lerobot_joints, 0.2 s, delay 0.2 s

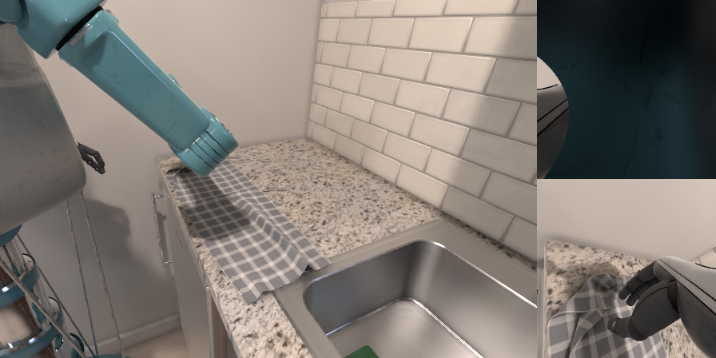R joints 30 31 -48 107 14 -77 51, 468 -158 987, 0 1 -100, 100 0 0, 31, tips 15 24 124, 21 70 125, 4 70 125. L joints -10 30 -48 133 -4 -57 19, 251 45 963, 14 -11 -98, -76 63 -18, 96, tips 15 12 123, 21 -106 124, 4 -106 125. Torso joints 476. Camera -243 -619 1324, 85 25 -46, 30 -95 5
{"right_j1.pos": 30.0, "right_j2.pos": 31.2, "right_j3.pos": -48.4, "right_j4.pos": 107.0, "right_j5.pos": 13.8, "right_j6.pos": -77.5, "right_j7.pos": 51.4, "right_grip.pos": 33, "right_thumb_x.pos": 15.4, "right_thumb_y.pos": 23.8, "right_thumb_z.pos": 124.4, "right_index_x.pos": 21.1, "right_index_y.pos": 69.8, "right_index_z.pos": 125.2, "right_middle_x.pos": 4.0, "right_middle_y.pos": 70.4, "right_middle_z.pos": 125.1, "left_j1.pos": -9.8, "left_j2.pos": 29.9, "left_j3.pos": -47.8, "left_j4.pos": 132.5, "left_j5.pos": -3.6, "left_j6.pos": -56.9, "left_j7.pos": 18.8, "left_grip.pos": 100, "left_thumb_x.pos": 15.2, "left_thumb_y.pos": 12.0, "left_thumb_z.pos": 123.1, "left_index_x.pos": 21.2, "left_index_y.pos": -105.6, "left_index_z.pos": 124.2, "left_middle_x.pos": 4.1, "left_middle_y.pos": -106.2, "left_middle_z.pos": 125.3, "t1.pos": 476.1}

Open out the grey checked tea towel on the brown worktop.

{"right_j1.pos": 29.8, "right_j2.pos": 27.8, "right_j3.pos": -48.1, "right_j4.pos": 104.9, "right_j5.pos": 9.4, "right_j6.pos": -80.9, "right_j7.pos": 56.3, "right_grip.pos": 33, "right_thumb_x.pos": 15.5, "right_thumb_y.pos": 23.6, "right_thumb_z.pos": 124.4, "right_index_x.pos": 21.1, "right_index_y.pos": 69.9, "right_index_z.pos": 125.2, "right_middle_x.pos": 4.0, "right_middle_y.pos": 69.9, "right_middle_z.pos": 125.2, "left_j1.pos": -9.8, "left_j2.pos": 29.9, "left_j3.pos": -47.8, "left_j4.pos": 132.5, "left_j5.pos": -3.6, "left_j6.pos": -56.9, "left_j7.pos": 18.8, "left_grip.pos": 100, "left_thumb_x.pos": 15.2, "left_thumb_y.pos": 11.9, "left_thumb_z.pos": 123.1, "left_index_x.pos": 21.2, "left_index_y.pos": -105.6, "left_index_z.pos": 124.3, "left_middle_x.pos": 4.1, "left_middle_y.pos": -106.1, "left_middle_z.pos": 125.3, "t1.pos": 476.1}
